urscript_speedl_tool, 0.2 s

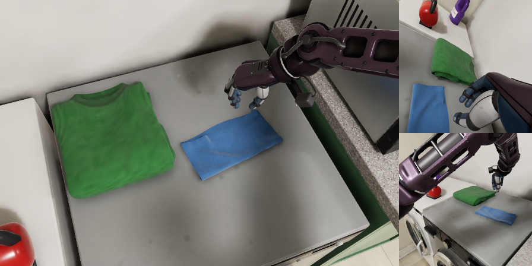R 117 611 432, 0 100 0, -98 0 22, 18, tips 12 24 105, 18 54 106, 4 55 105, -11 55 102, -23 57 91. Camera 781, 4 86 51, 100 -4 0

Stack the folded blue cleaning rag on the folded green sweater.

speedl(in_tool([0.004, -0.002, 0.031, 0.00, 0.00, 0.00]), a=5)
rq_move(198)
set_thumb([0.000, 0.000, 0.000])
set_index([0.000, 0.000, 0.000])
set_middle([0.000, 0.000, 0.000])
set_ring([0.000, 0.000, 0.000])
set_little([0.000, 0.000, 0.000])
